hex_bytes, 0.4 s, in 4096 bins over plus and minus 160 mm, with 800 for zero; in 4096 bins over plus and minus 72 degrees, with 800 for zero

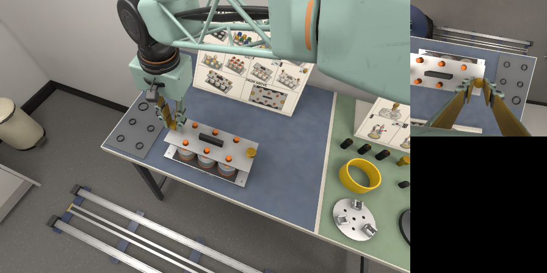R -100 560 390, 0 100 0, -93 0 36, 28. Base. Camera 680, 0 86 52, 100 0 0

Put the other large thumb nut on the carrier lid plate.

7FE8067FB8037FFAB9FF7800800800
